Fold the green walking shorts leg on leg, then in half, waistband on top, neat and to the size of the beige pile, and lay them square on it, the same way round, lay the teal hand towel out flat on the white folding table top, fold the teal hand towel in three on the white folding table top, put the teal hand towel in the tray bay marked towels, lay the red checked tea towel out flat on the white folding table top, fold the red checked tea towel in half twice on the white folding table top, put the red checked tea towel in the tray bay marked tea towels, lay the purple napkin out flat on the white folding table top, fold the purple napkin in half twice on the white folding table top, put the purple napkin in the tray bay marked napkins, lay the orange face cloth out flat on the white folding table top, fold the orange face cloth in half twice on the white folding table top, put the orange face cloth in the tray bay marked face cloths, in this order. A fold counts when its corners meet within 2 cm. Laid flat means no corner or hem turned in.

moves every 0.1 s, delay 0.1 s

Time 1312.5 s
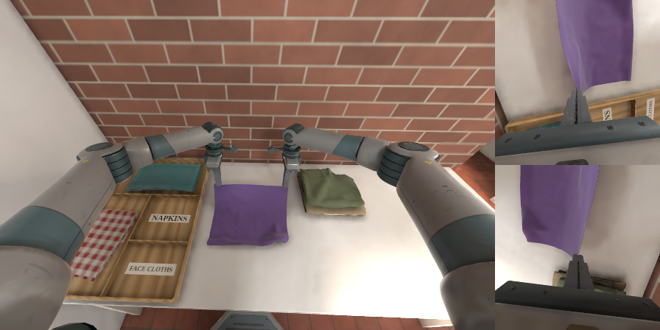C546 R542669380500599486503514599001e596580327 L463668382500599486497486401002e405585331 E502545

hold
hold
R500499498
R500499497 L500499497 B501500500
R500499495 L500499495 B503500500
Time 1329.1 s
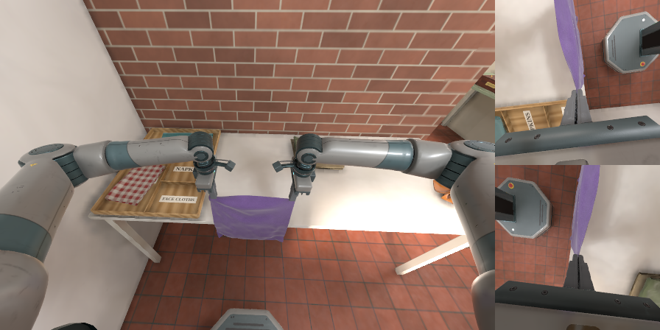C546 R542653352500600506504494600001e619572316 L464653355500600506495506400002e384580323 E502545

R503543540498501500500 L500543538498500500500
R502543540498500501500 L499541538498500500500
R501541541498500501500 L500539539498500500500
R500538542497500500500 L502536541497500500500
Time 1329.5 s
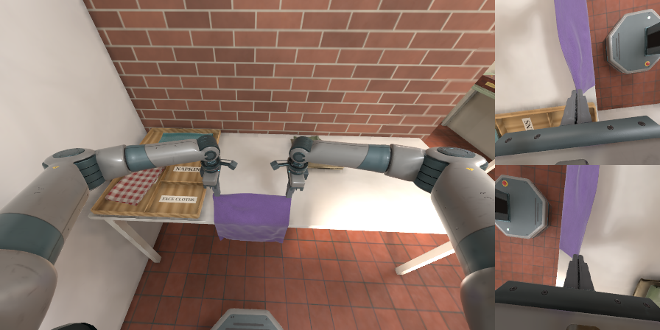C546 R542668366500600502504498600001e611581320 L464668368500600502495502400002e392586326 E502545

R500535543497500500500 L503534544497500500500
R501532545497500500500 L503532546497500500500
R502529547497500500500e451516516 L503528547497500500500
R503526547497500500500e444515517 L503524546497500500500
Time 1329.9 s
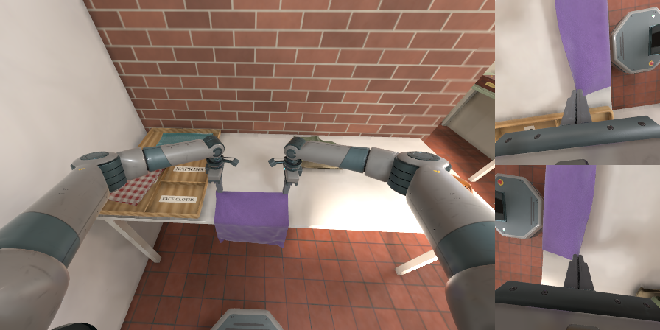C546 R543679380500600497504503600001e598587324 L465679382500600497495497400002e405591329 E502545

R502521542497500500500e443513515 L503519541497500500500
R500515534e447511512 L502514534
R499509521 L501508522499500500500
hold
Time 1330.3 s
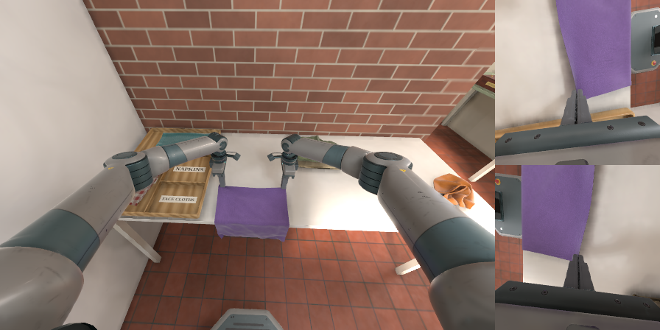C546 R543686392500600493504507600001e586589327 L466685394500600493495493400002e417593332 E502545

hold
R500499500
hold
hold
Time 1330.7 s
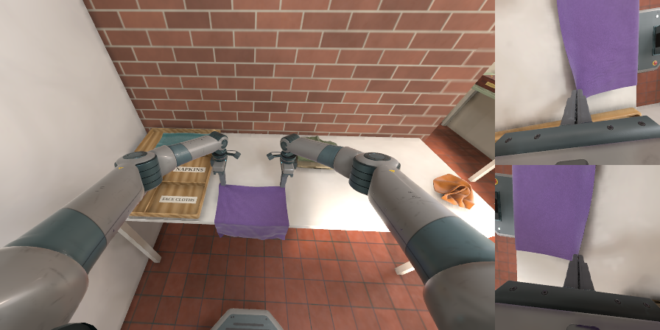C546 R543688395500600493504507600001e582591328 L466687397500600493495493400002e422593333 E502545

hold
hold
B501500500
B505500500
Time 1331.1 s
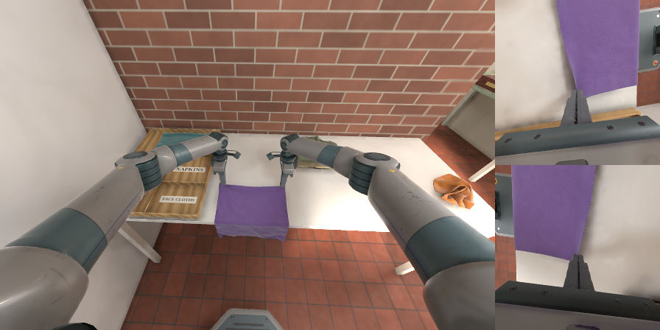C546 R543688395500600494504507600001e582591328 L466687397500600493495493400002e422593332 E502545

B512500500
B519500500
B525500500
R500500500499500500500 B530500500
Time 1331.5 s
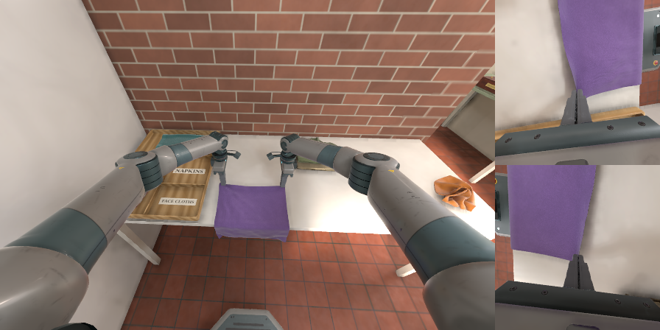C546 R543687396500600494504506600001e581591330 L466687398500600493495493400002e423594334 E502545

B535500500
B539500500
B543500500
R500499499 B546500500
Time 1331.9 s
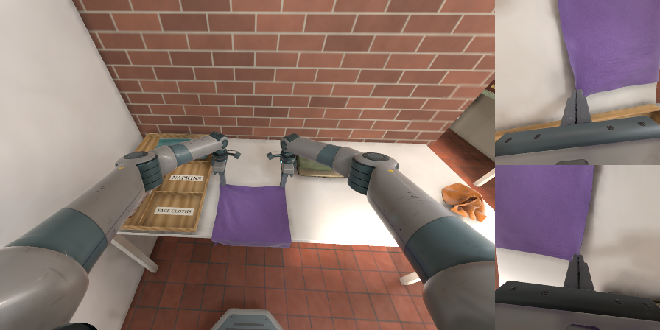C546 R543688395500600493504507600001e581591329 L466687397500600493495493400002e422593333 E502545

B548500499
B549500499
B549500500
B548500500
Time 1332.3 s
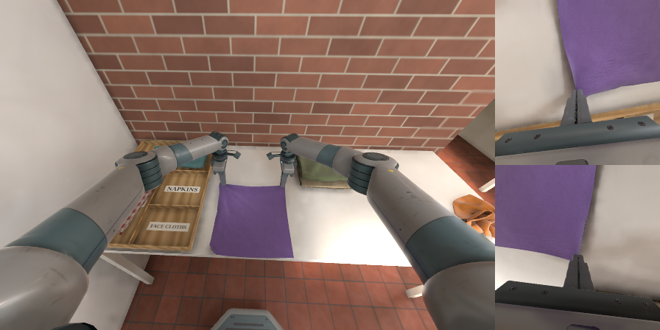C546 R543688395500600493504507600001e581591328 L466687397500600493495493400002e422593332 E502545

B547500500
B544500500
B541500500
B537500500
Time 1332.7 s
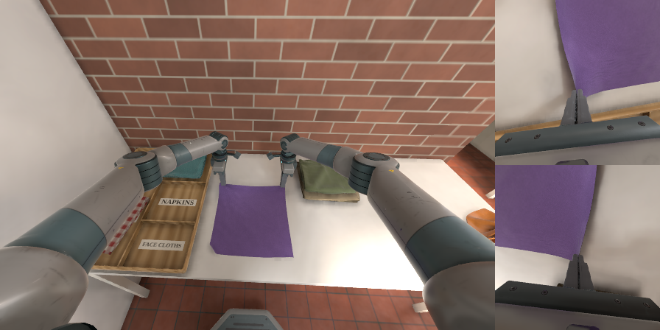C546 R543688394500600493504507600001e581590330 L466687397500600493495493400002e422593334 E502545

B532500500
B526500500
B520500500
B514500500
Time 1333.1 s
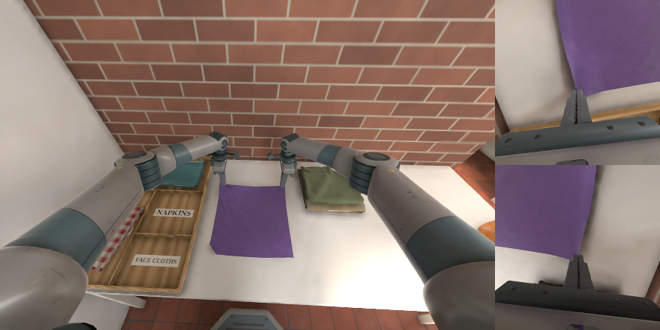C546 R543688394500600493504507600001e581590327 L466687396500600493495493400002e422593331 E502545

B508500500
hold
hold
hold
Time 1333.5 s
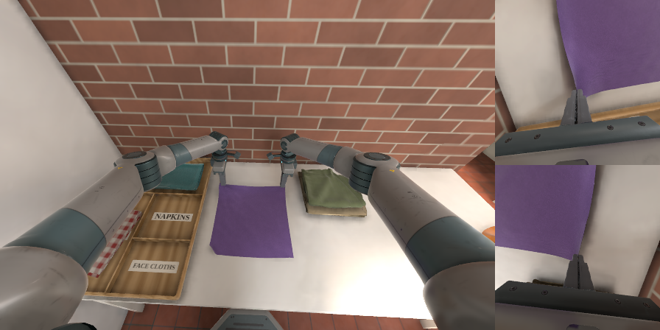C546 R543688394500600493504507600001e582590328 L466687397500600493495493400002e422593332 E502545

hold
hold
R500499498 L500499498 B501500500
R500499495 L499499495 B503500500
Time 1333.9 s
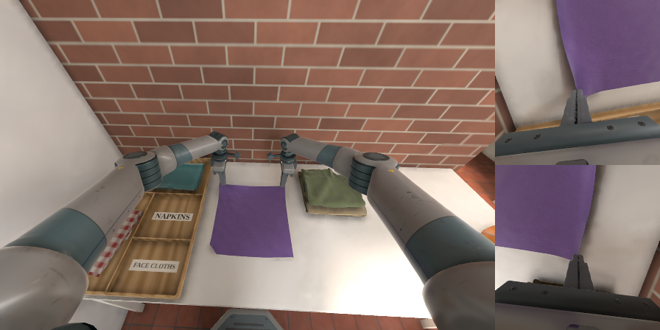C546 R543688395500600493504507600001e581591328 L466687397500600493495493400002e422593333 E502545

R500498493 L499498492 B505500500
R499499490 L498499490 B508500499
R498499487 L498499487 B510500499
R497499485 L497499485 B512500499
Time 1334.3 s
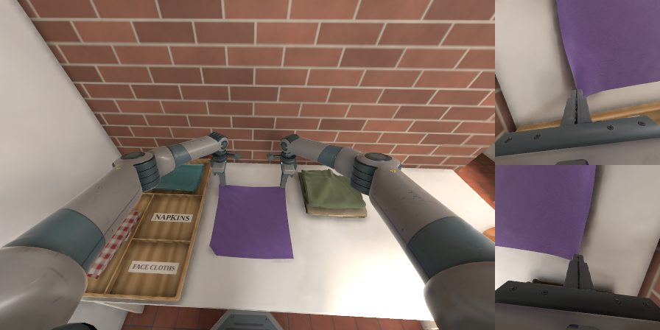C546 R543688393500600493504507600001e584591329 L466687396500600493495493400002e419594333 E502545

R497499483 L497499482 B513500499
R498498481 L497498479 B515500499
R497499479 L497499478 B515500499
R497499479500499500500 L497499478 B515499499
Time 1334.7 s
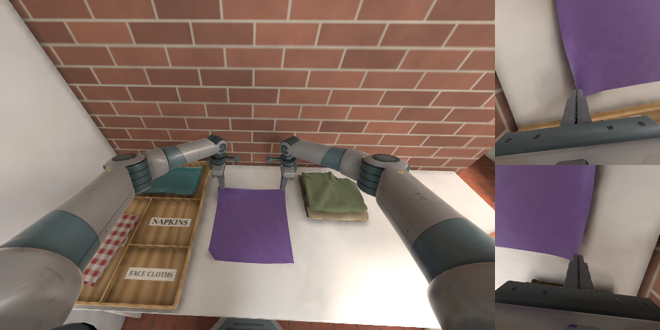C546 R542688389500600493504507600001e587591327 L465687391500600493495493400002e414594331 E502545

R497499478 L497499478499499500500 B515499499
R497498480 L498499478 B515500499
R498499481 L497499480 B513500499
R497499484 L497499482 B511500499
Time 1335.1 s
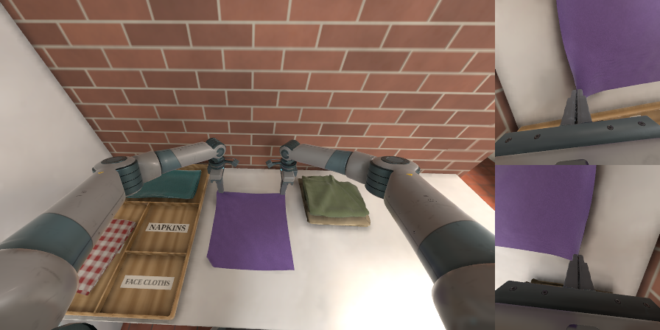C546 R541688383500600493503507600001e592591325 L464687384500600493496493400002e408595329 E502545

R498498485 L497499485 B509500500
R499498488 L499498488 B506500500
L499499492 B504500500
R500499495
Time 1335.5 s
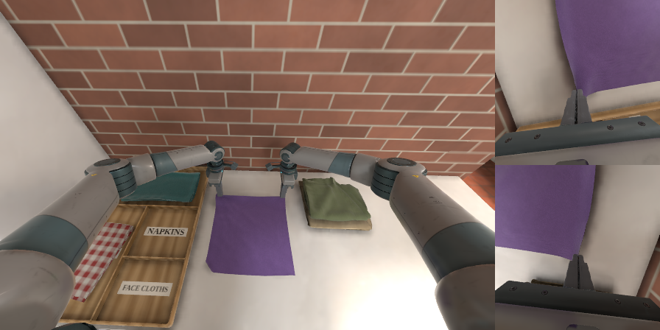C546 R541688378500600493503507600001e596591323 L463687380500600493496493400002e404595327 E502545

hold
L500499498
hold
hold
L500499499
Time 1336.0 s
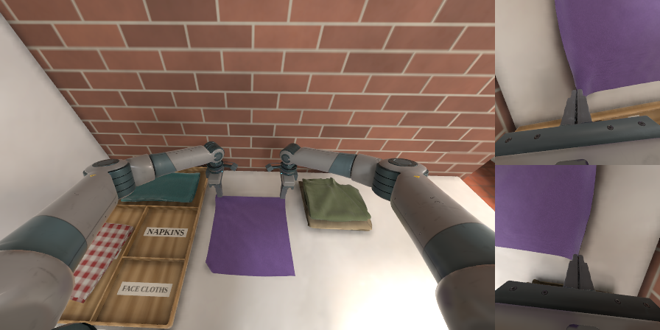C546 R541688377500600493503507600001e596591323 L463687379500600493496493400002e404595327 E502545

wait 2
R501503500496500500500 L500504501496500500500
R502507502491500500500 L501509504491500501500
R502511504486500501500 L502513507487500501500
R502513506484500501500 L503514510485499501500
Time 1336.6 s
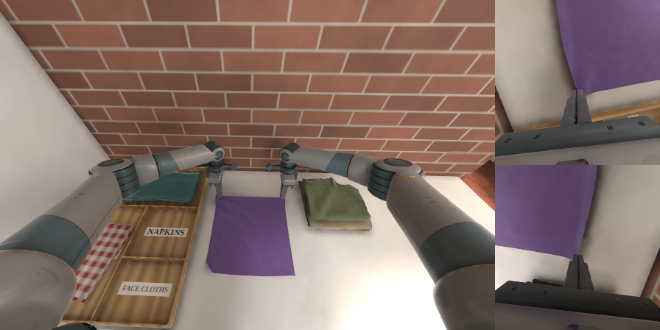C546 R541689378500599488503512599001e594592324 L463689380500599487496487401002e407596328 E502545

R501513507484500501500 L502513510484499501500
R500511507486500500500 L502511509486500501500
R499507504488500500500 L501507505488500501500
R499503500492500500500
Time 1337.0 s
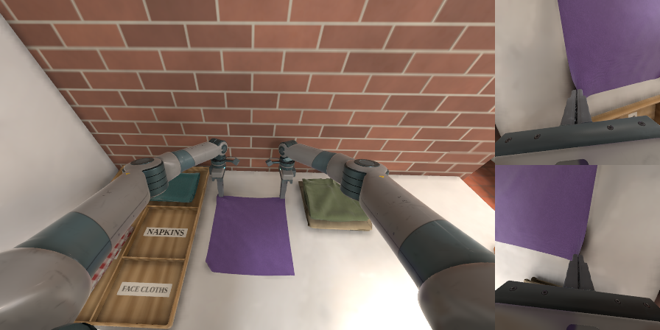C546 R542693381499596471503529596001e577596327 L464693383499596471497471404002e425598331 E502545

hold
L499498497499500500500
hold
R501498497
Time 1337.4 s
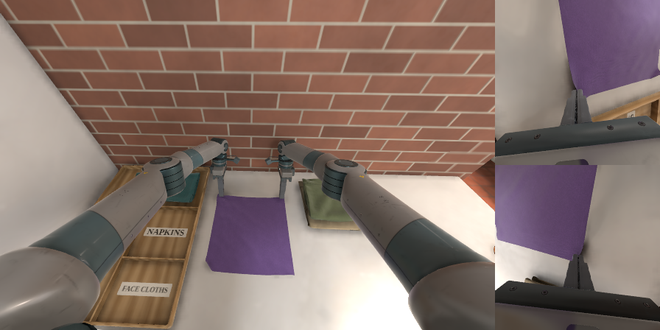C546 R541694381499594466503534594001e564597328 L464694384499594466497466406002e439598332 E502545

hold
hold
hold
R500498498500500500515 L500498498501500501515
R501497502 L499497502500500500500
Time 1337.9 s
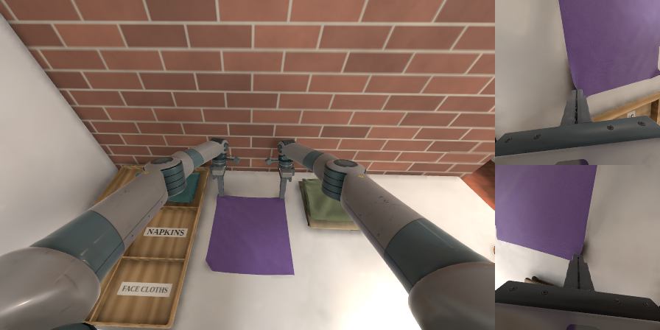C546 R541694381499594466503534594001e564597328 L464694384499594466497466406002e439598332 E502545

R500495506501500500514 L499495505500500500513e553494499
R501494508504500500500e488495502 L499495505501500500500e561492497
R502492507507500499500e523492502 L500495502502500500500e553493495
R503491504509500499500e543490501 L500495499503500501500e536495496
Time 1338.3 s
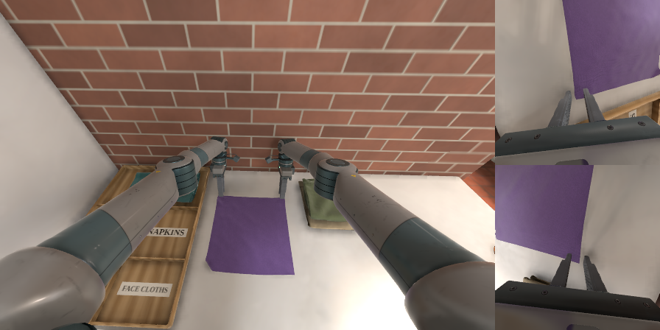C546 R542694384499594467503533594030e561596329 L464694387500594466497466406030e455596331 E502545

R502491502510500500500 Le518498497
R501493500 Le503500499
R499495499 Le496501501
hold
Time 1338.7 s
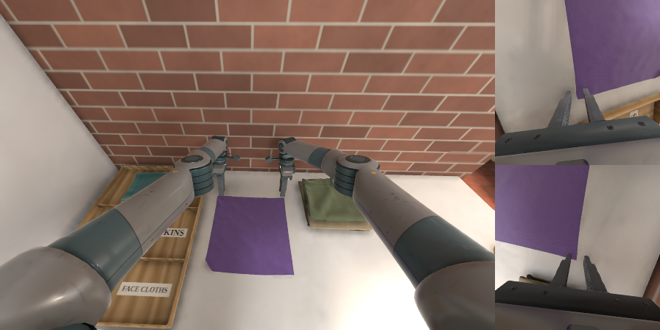C546 R542692386499597476503524597030e573593329 L464693388499595468497468405030e460595330 E502545

hold
hold
hold
hold
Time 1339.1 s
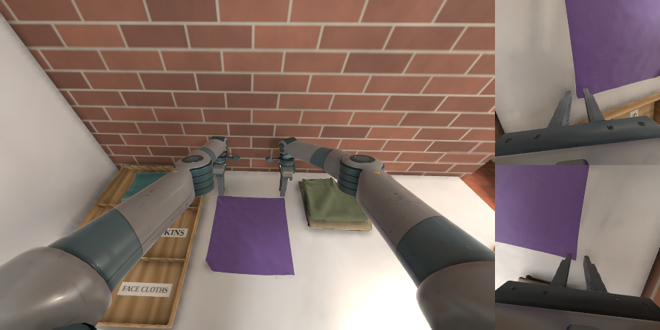C546 R542692386499597476503524597030e574593329 L464694387499595468497468405030e461595330 E502545

hold
hold
R500498497
R500498497501500500500
R500498497
